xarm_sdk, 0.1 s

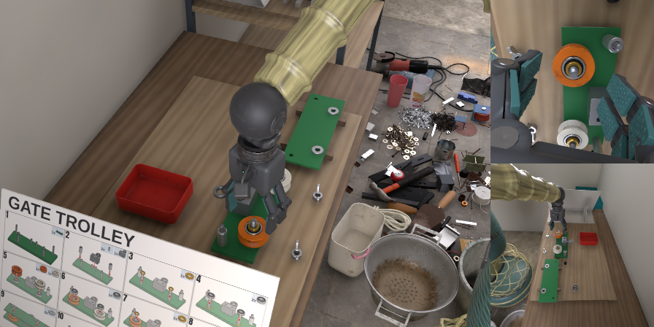R 586 136 105, 0 -1 -100, 99 -11 0, 75. Camera 287 699 875, 35 -61 -72, -86 -51 1
arm.set_servo_cartesian([585.7, 136.3, 105.2, -179.8, 0.4, 83.5])
arm.set_gripper_position(569)

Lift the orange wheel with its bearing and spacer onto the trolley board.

arm.set_servo_cartesian([585.4, 139.7, 103.5, -179.8, 0.1, 83.5])
